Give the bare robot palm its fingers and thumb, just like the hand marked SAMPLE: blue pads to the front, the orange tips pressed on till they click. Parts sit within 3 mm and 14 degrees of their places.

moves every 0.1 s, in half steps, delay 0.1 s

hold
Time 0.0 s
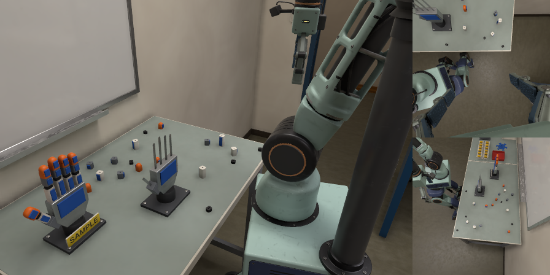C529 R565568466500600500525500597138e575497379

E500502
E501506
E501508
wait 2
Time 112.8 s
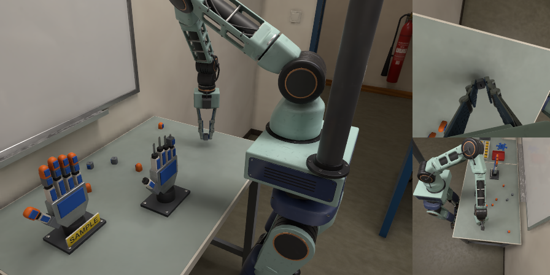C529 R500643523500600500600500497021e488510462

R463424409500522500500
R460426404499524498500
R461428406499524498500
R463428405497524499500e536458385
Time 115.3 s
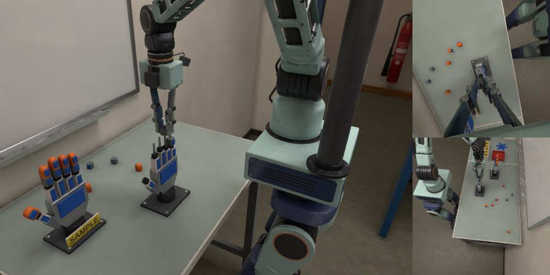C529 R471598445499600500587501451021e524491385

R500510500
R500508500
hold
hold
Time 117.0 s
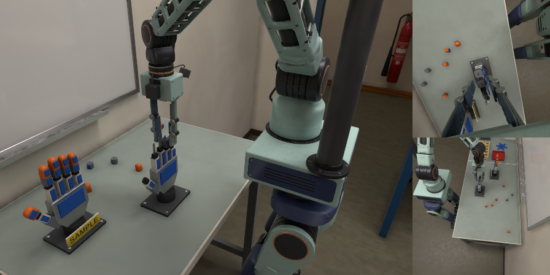C529 R471604445499600500587501451038e520493386

R478436517500496500500
R451466542501490497500e457506526
R426506566501484497500e412524542
R415540574502480499500e396536553
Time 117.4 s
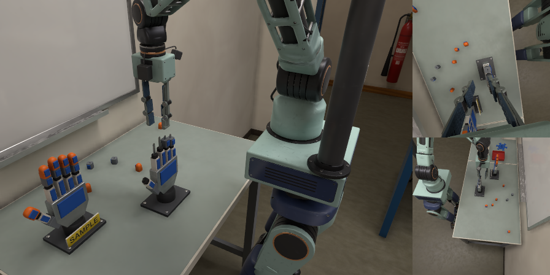C529 R461596454500600501591500458038e513493391

R421556570503480501500e404544555
R428566565503480501500e410552553
R430572561501480502500e419558552
R430578561502480503500
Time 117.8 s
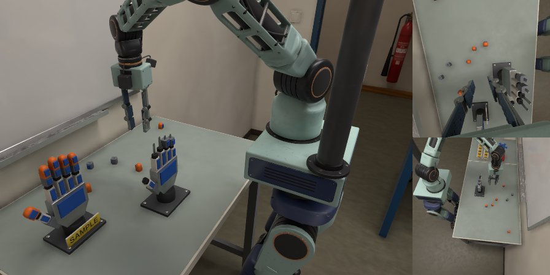C529 R445609468502600502596499472038e493505403

R431578558504482502500
R429578560504482502500
R429580560502480503500
R431578558502480503500e449576561
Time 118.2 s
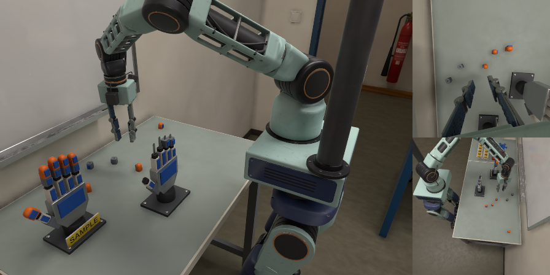C529 R432624480502600504599499484038e482516413

R434578559502480503500e455582562
R440574550502484503500
R451566542502488503500
R471554525502492503500
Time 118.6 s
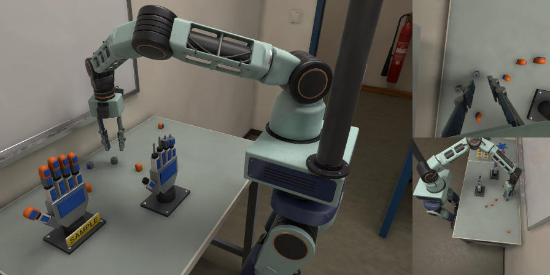C529 R417642492501600505600499498038e471536429

R488540511
R497522502
hold
hold
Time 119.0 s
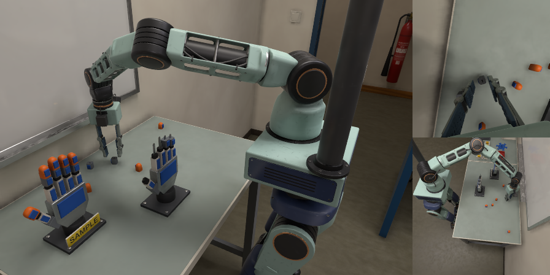C529 R416647494500600505600500499038e470540432

hold
hold
hold
R502514499
R503528501
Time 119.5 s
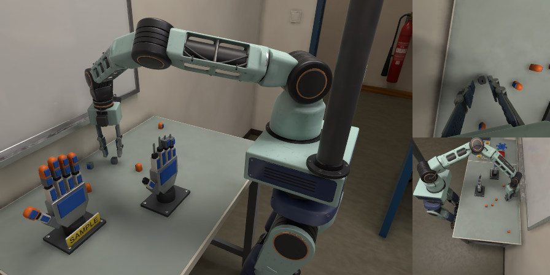C529 R416647494500600505600500499038e470540431

R501534502
R498530501
R500516500
R503506501500502500500
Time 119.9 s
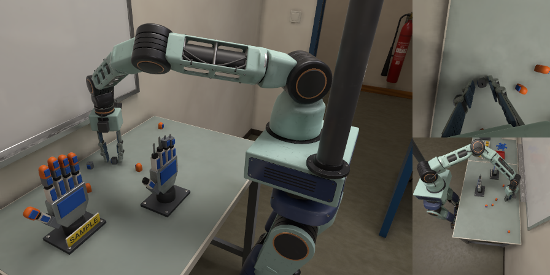C529 R416653494500600505600500499038e469544433

hold
hold
R500500500500500500462
hold
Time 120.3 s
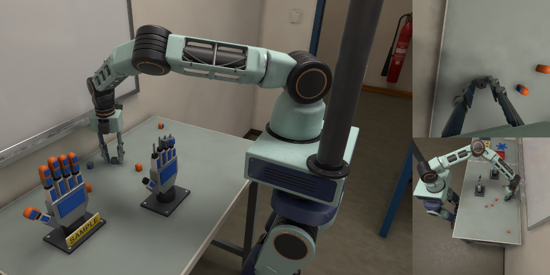C529 R416654494500600505600500498038e469544433

hold
hold
hold
hold
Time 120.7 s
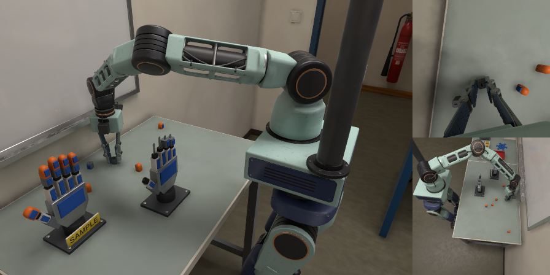C529 R416654494500600505600500498021e469544433

R500496500
R500482500
R502464496500494500500e504478488
R513448484500478500500e510454476
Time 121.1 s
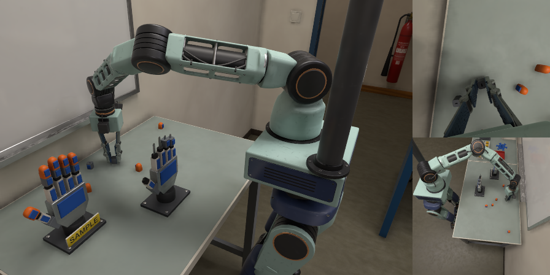C529 R416652494500600505600500499021e470541431

R526436471500460500500e518432466
R540434459499442498500e528418459
R544436451499432498500
R548438449501428497500
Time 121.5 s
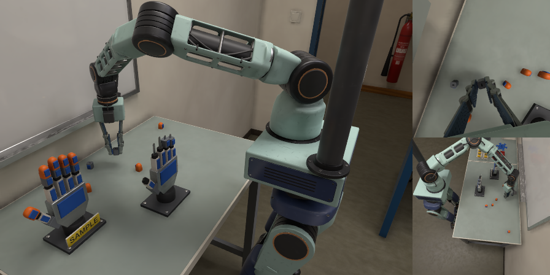C529 R422638487497600505595501532021e475524423

R548438449501426497500
R548438449499426496500e553420479
R547438452501426497500e558422483
R547438452499428498500e563422489
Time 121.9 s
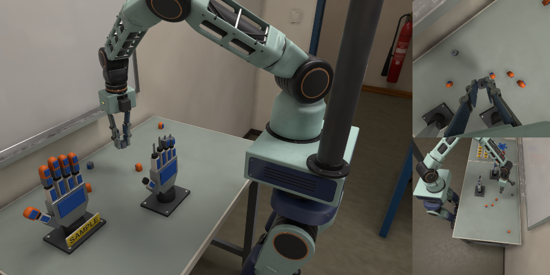C529 R433625476495600504563500577021e488505418

R547438452499428498500e566426494
R547440452501428497500
R548438449501426497500
R548438449501426497500
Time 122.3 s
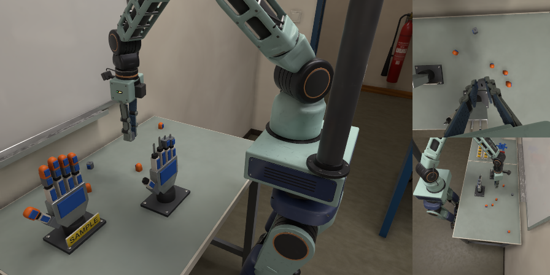C529 R443611465494600501514499599021e504488418

R545438453499428498500
R547438452499428498500
R547442452501428497500e583458516
R549448448501426497500e583464519
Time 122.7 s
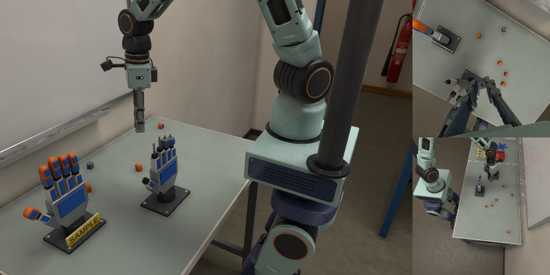C529 R454598454494600498460499592021e523476422

R550456445499426498500e578468527
R550474449499434498500
R545494453499444498500
R531514467499464498500
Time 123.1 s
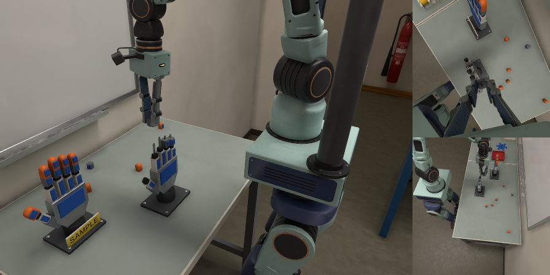C529 R465591443496600496420499560021e539471427

R515524483499482498500
R504518495
hold
hold
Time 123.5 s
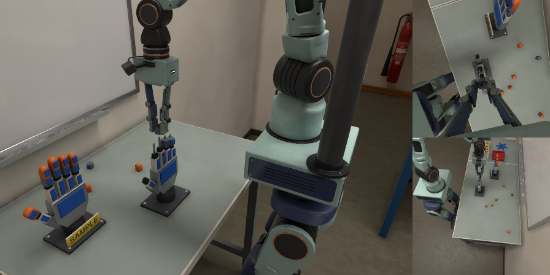C529 R468594440497600495413500549021e538471427

hold
R499504498
R499510498
R500512500
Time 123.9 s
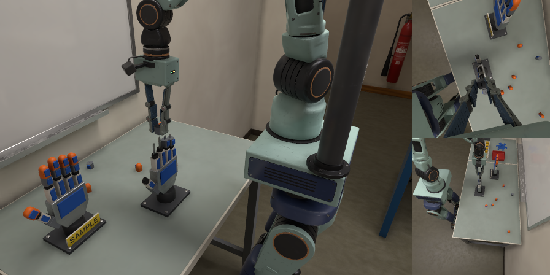C529 R468595439497600495413500549021e537471427

R500512500
R500510500
R500512500
R500510500
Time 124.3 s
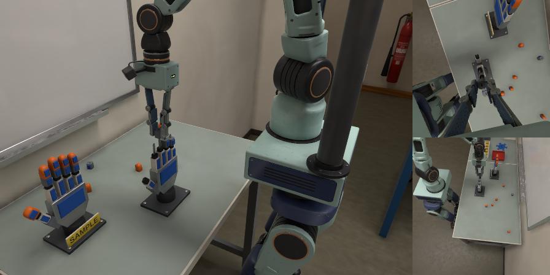C529 R468597439497600495413500549021e535472426

hold
hold
R500504500
R500518500
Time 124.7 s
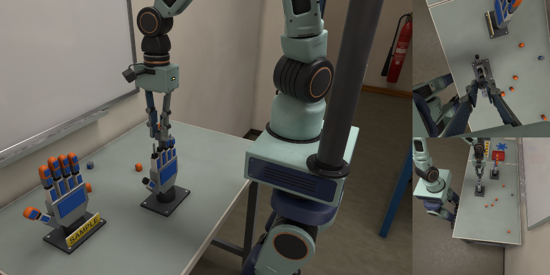C529 R468598439497600495413500549021e535472425

R500530500
R500532500
R501526502500500500517
R501512502
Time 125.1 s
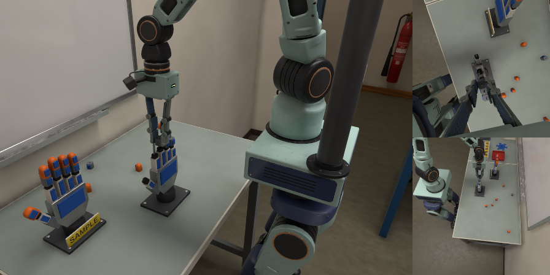C529 R468604439497600495413500549021e529474423

R500504500
hold
hold
hold
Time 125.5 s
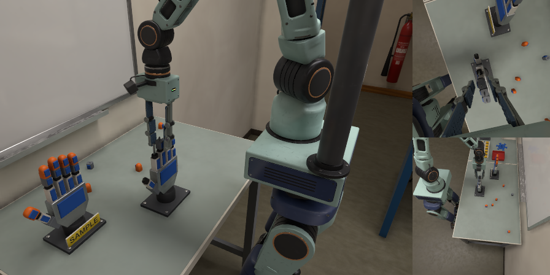C529 R468606439497600495413500549038e529474423

R500480500
R498462501
R481444508
R458442513500502500500
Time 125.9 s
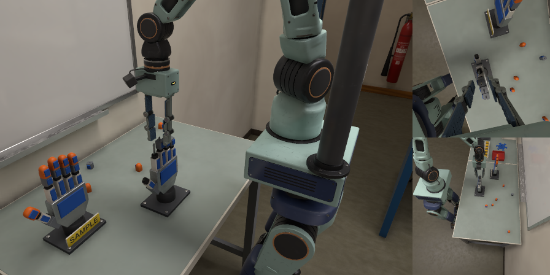C529 R466598440497600495413500549038e534472425

R429476526498512501500e453518481
R407518541495522503500e407538473
R400552552492534506500e390550487
R410566560489544509500e396552507
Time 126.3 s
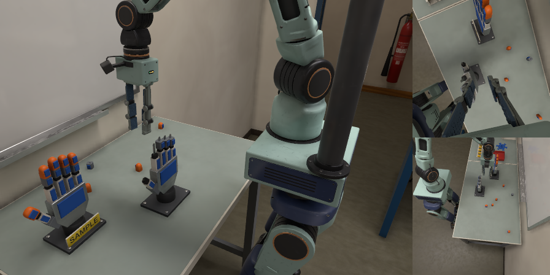C529 R448599448494600492422500562038e517479422

R420570563489550512500e408552521
R421572562490550514500e418554529
R420576563491552516500e424558534
R420576563494552516500e432558536
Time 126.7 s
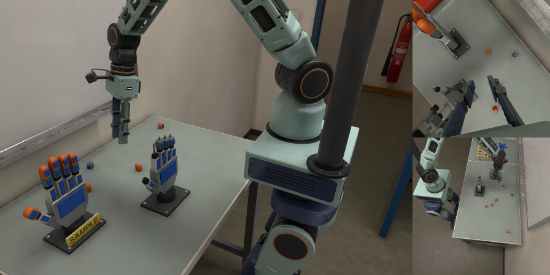C529 R431615461483598489449501586038e498492427

R421576565495552518500e437560535
R421576565495552518500
R423574564498552518500
R423574564500552517500
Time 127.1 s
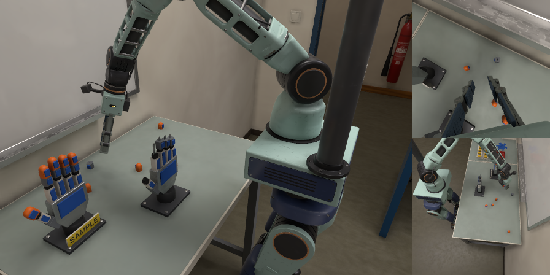C529 R416629473470595493480501598038e488502433

R429568555501546516500
R439564548502538513500e464566515
R457550529501524509500e474552508
R477536513502510506500e486532507
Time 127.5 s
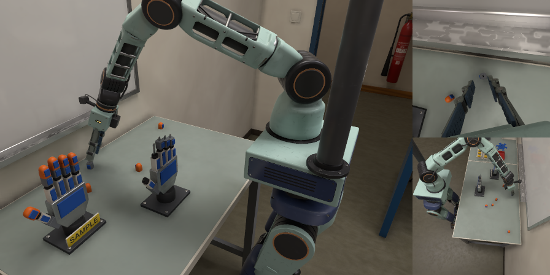C529 R401644485461592504511500599038e476521438

R491520504
hold
hold
hold
